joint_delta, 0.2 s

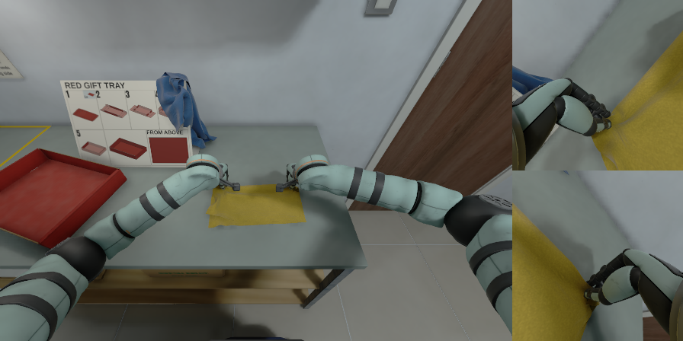R joints 69 46 -67 97 55 -78 92, 593 -115 806, 6 0 -100, 99 8 6, 0, tips 12 28 105, 19 39 104, 3 40 106. L joints 53 32 -41 95 48 -92 78, 595 109 804, 5 0 -100, -100 6 -5, 0, tips 12 -27 105, 19 -38 104, 4 -39 106. Torso joints 195. Base. Head 0 36. Camera 179 0 1315, 68 0 -73, 0 -100 0

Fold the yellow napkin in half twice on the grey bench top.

R502493500480502511486500t502520493i497489495m501493496 L504496498483495514491500t502480493i496509495m500506497 B500500500 E501501
